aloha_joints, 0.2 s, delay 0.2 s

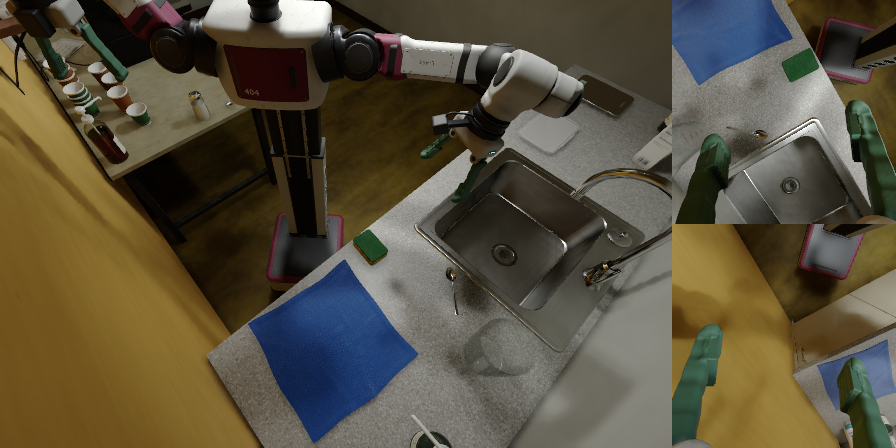R joints 17 144 104 -34 94 -167, 271 -287 1423, 0 0 -100, 0 100 0, 100. L joints 25 91 89 -72 107 -50, 358 388 1294, 8 -27 -96, -88 -47 6, 100. Torso joints 923. Camera 786 197 1791, -51 -3 -86, -7 100 1
[0.433, 1.589, 1.546, -1.262, 1.861, -0.873, 1.00, 0.288, 2.509, 1.823, -0.594, 1.637, -2.909, 1.00, 0.923]

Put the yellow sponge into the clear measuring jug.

[0.387, 1.274, 1.421, -1.532, 1.886, -0.227, 1.00, 0.289, 2.508, 1.823, -0.595, 1.639, -2.908, 1.00, 0.923]
